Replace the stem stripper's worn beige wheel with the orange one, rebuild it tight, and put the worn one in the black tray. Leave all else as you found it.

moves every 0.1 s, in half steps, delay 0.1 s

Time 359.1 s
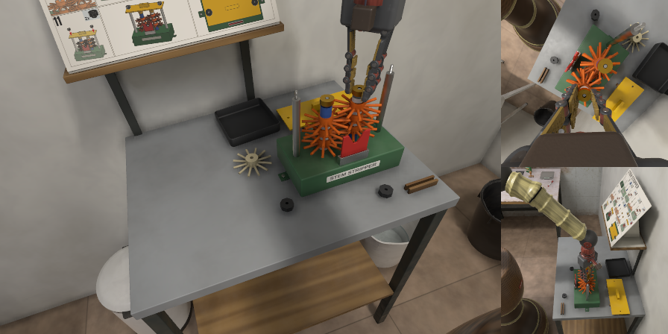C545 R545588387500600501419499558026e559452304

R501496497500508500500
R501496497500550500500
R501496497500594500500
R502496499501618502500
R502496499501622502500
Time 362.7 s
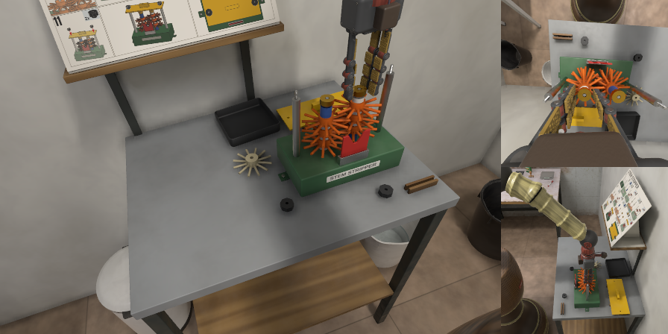C545 R545588386500600500410500457038e559453304

R501496497500382500500
R501496497500380500500
R501496497500380500500
R501498497500380500500
R501498497500380500500
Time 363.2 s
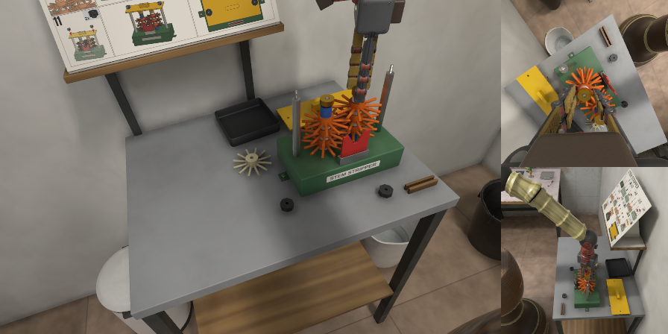C545 R545588385500600500492500400038e559452304

R501498497500380500500
R501496497500380500500
R504496499500380500500
R502496499500380500500
R502496499500380500500
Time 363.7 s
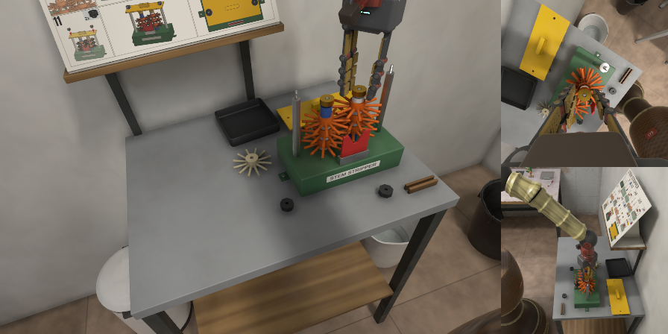C545 R546588385500600500584500445038e560452304

R501496497500380500500
R501498497502380499500
R502498499502380499500
R502496499500380500500
R502496499500380500500
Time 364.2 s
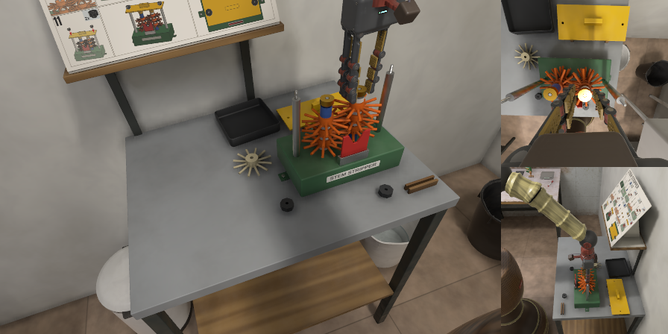C545 R547588386500600500588500547038e559453304

R502496499502380499500
R502496499502380499500
R501496497500380500500
R501498497500380500500
R503496497502388499479
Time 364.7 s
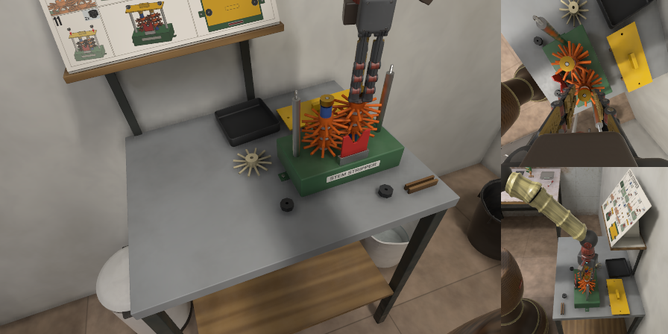C545 R546588387500600500501500600038e560453304

R503496497502428499500
R501496497500472500500
hold
R502496499500500500500
hold
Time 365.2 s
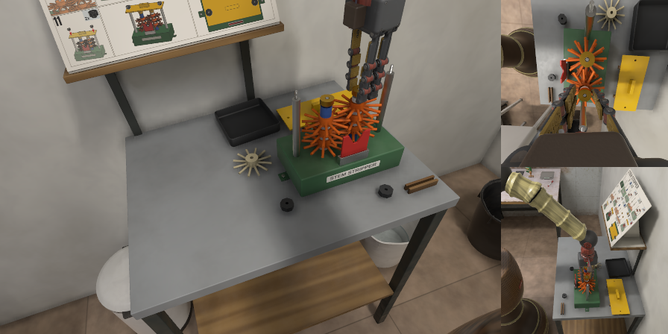C545 R546588387500600501459499591033e560453304

hold
hold
hold
hold
R501496497500508500500
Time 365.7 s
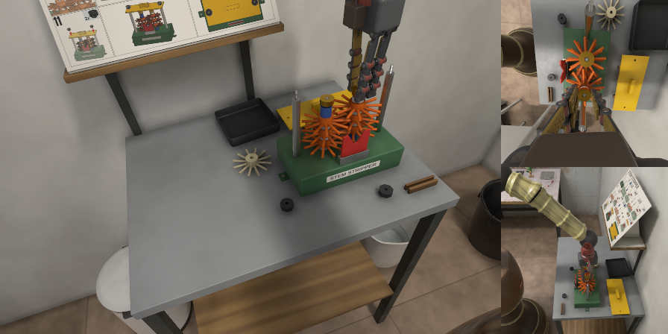C545 R546588387500600501459499591026e560452304

R503496497500546500500
R503498497500586500500
R501498497500608500500
R501498497498614501500
R501498497499614503500
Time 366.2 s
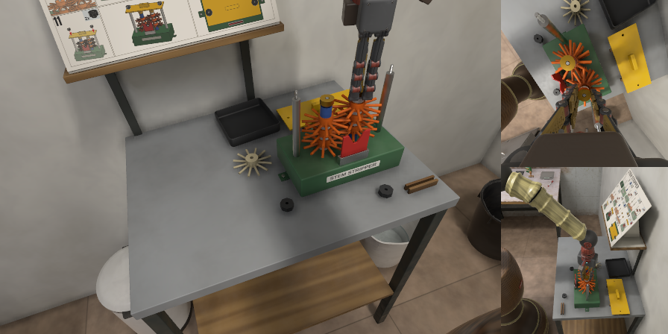C545 R546588387501600501518499598026e559452304

R501498497501614502500
R501498497500614500500
R501498497500614500500
R501498497500614500500
R501498497500614500500
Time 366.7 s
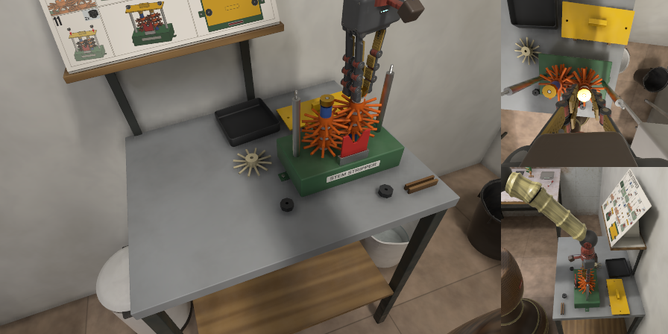C545 R547588386501600500593499536026e559453304

R501498497501612502500
R501498497501612502500
R502498499500614500500
R502498499500614500500
R502498499501614502500
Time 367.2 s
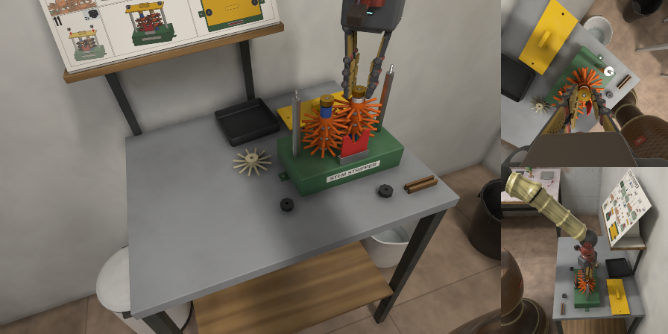C545 R546588385501600500580499440026e559453304

R502498499501614502500
R502498499500614500500
R502498499500610500500
R502498499500598500500
R502498499500584500500
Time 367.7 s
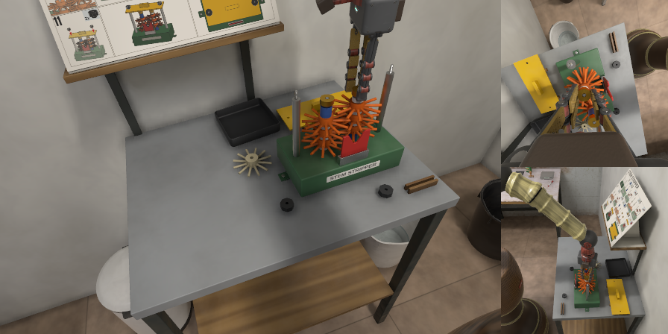C545 R545588385500600500495500400026e559453304

R504496499500578500500
R506496498500576500500
R505496496500578500500
R502494499501576502500
R502494499500576500500
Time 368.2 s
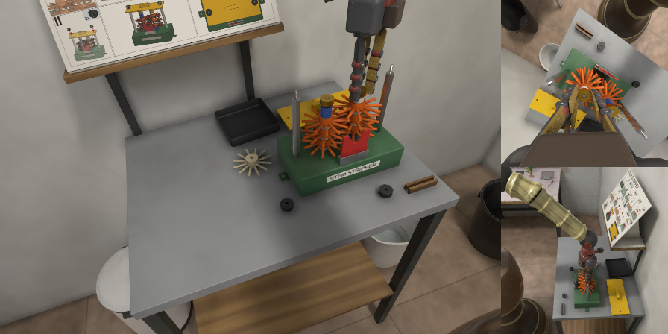C545 R545588385499600500433499425026e559453304

R504494499500570500500
R503494497500546500500
hold
hold
hold
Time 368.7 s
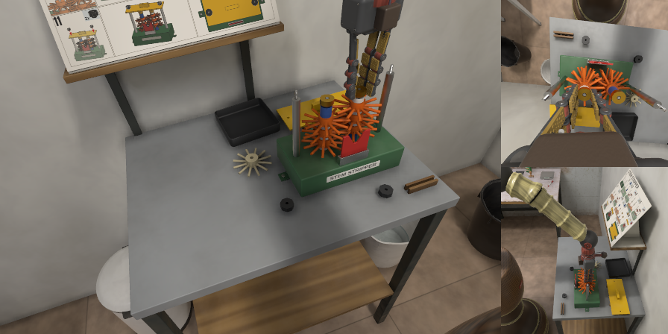C545 R545588386499600501410499456026e560453304

R504494494500504500518
Re497502516
hold
hold
hold
R500498500
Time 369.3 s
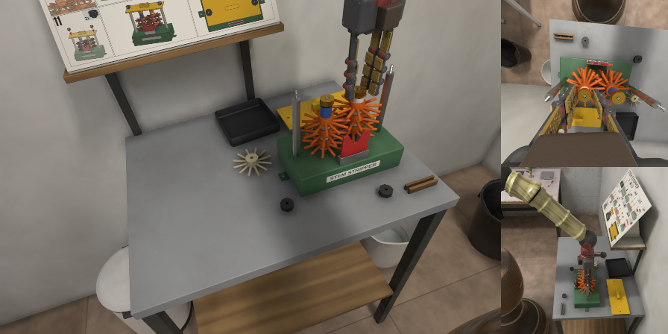C545 R545588385499600501409499458040e560452304

hold
hold
hold
hold
hold
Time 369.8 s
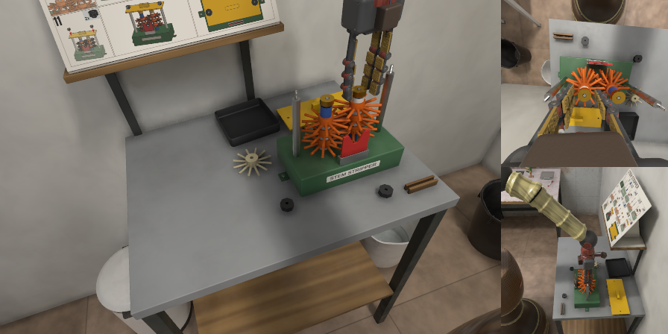C545 R545588386499600500409499458044e559452304

R501472497500486500500
R502446499500468500500
R501422504500434500500
R501420508499402498503
R497422525500386500500
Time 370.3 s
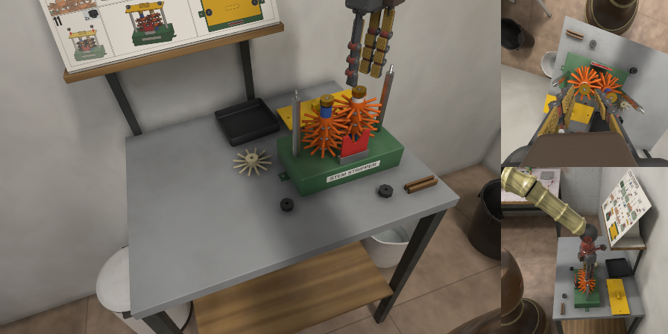C545 R545577386499600500428500431044e560449301

R493436539500384500500
R490460559500384500500
R486488571499382498494
R483514575499382498500
R484528570500382500493
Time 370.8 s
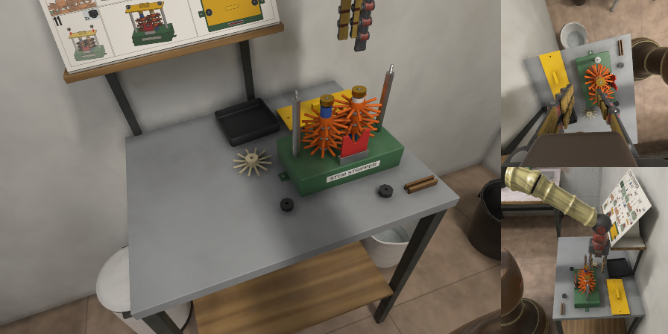C545 R543567399500600500524500403047e559450305

R486536565500380500500
R486542561503380501500
R488548560503380501500
R490554557503380501500
R490560553503380501500
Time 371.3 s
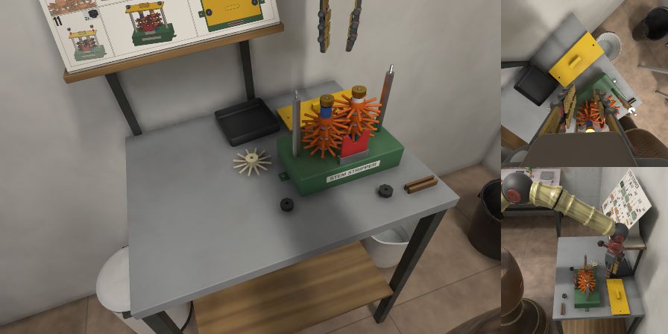C545 R540578417501600499597499474040e556464321

R490564548503380501500
R492568541503380501500
R493572533503380501497
R493574528503382501500
R496574523504382500500
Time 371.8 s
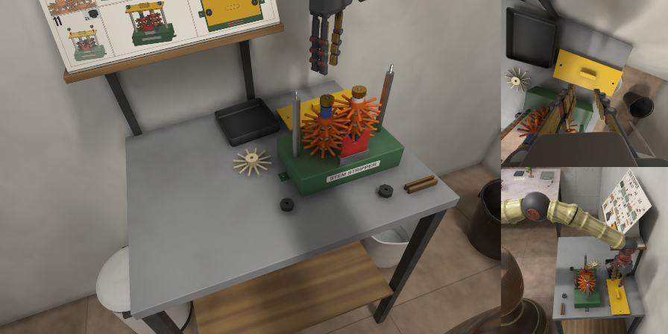C545 R537596429500600499569500572040e554481333

R498576518504380500500
R499576513502384499500
R500568506502402499500
R501556502503428501500
R502530499503460501500
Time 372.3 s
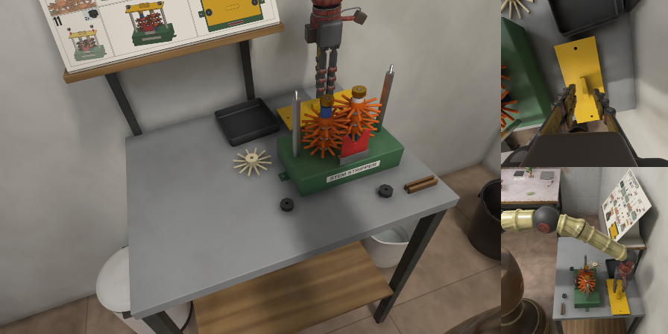C545 R536616434500600500480500598037e552496340

R503508497
hold
hold
R501498497500500500500
hold
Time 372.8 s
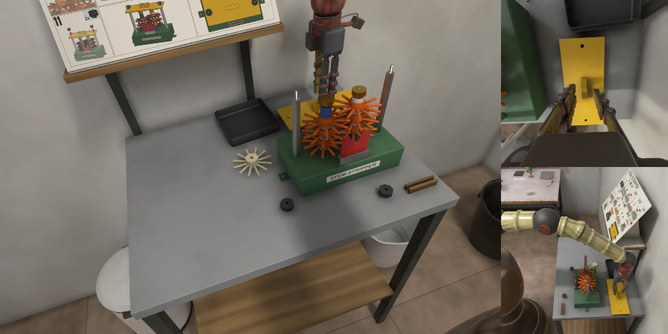C545 R536618434500600501469499595037e552498341

R501508497
R501524497
R503536497
R504534499
R503522497
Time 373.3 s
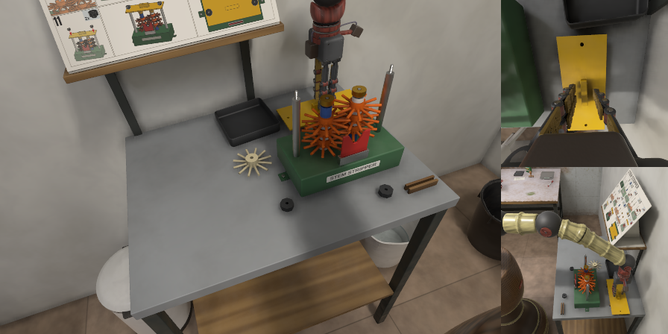C545 R536624434500600500469500595037e552502342

R501508497
hold
R501496497500498500500
hold
hold
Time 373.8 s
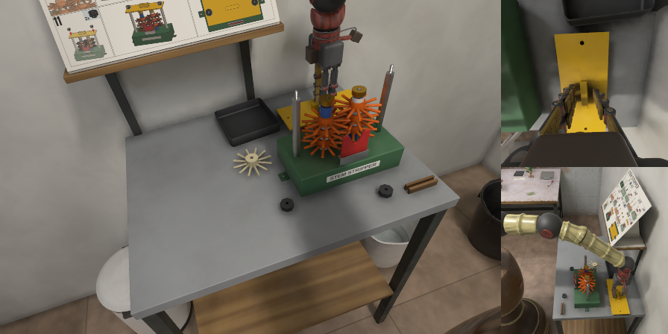C545 R536627434500600501468499595037e552504343

R501496497500500500470
hold
hold
hold
hold
hold
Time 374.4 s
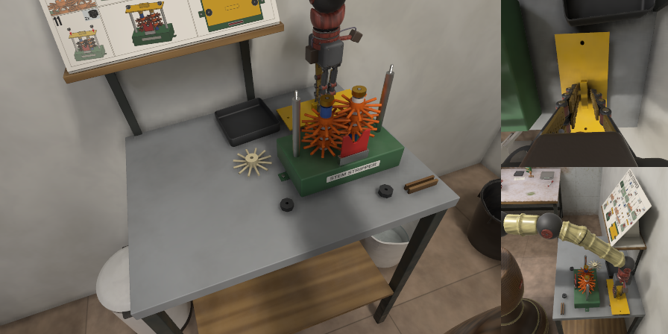C545 R536626434500600500468500595022e552504343

hold
hold
hold
hold
hold
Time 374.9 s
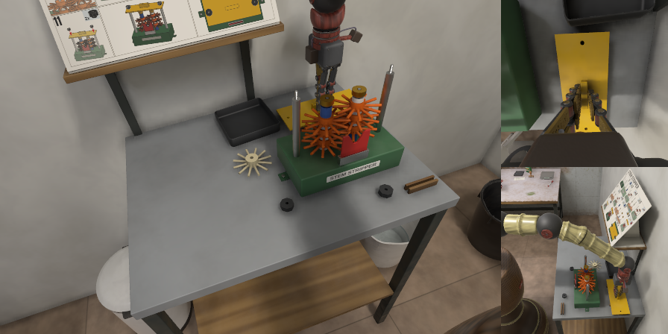C545 R536627434500600500468500595013e552504343

hold
R501488497
R501470497
R501456497
R499452498
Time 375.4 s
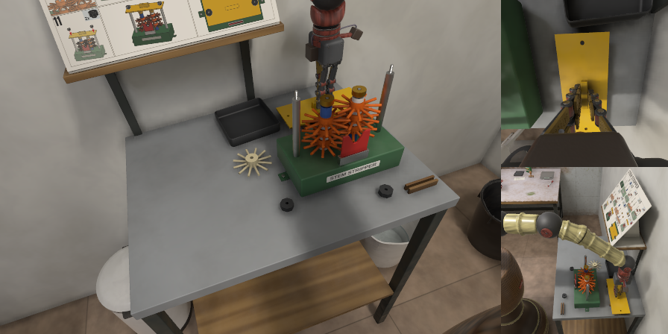C545 R536624434500600500468500595013e552502342

R501464497
hold
hold
hold
R500466494
